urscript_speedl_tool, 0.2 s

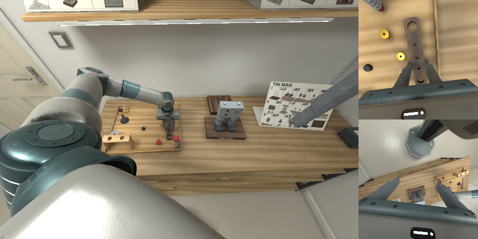R 296 224 145, -18 98 8, -92 -19 35, 128. L -67 774 548, 0 100 0, 100 0 4, 43. Base. Head 36 51. Camera 1584, 0 78 63, 100 0 0

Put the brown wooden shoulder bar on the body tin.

speedl(in_tool([0.000, 0.000, 0.000, 0.00, 0.00, 0.00]), a=5) # right
rq_move(0) # right
speedl(in_tool([0.015, 0.010, -0.048, 0.00, 0.00, 0.00]), a=5) # left
rq_move(187) # left
set_base([0.000, 0.000, 0.00])
set_head([0.00, 0.00])
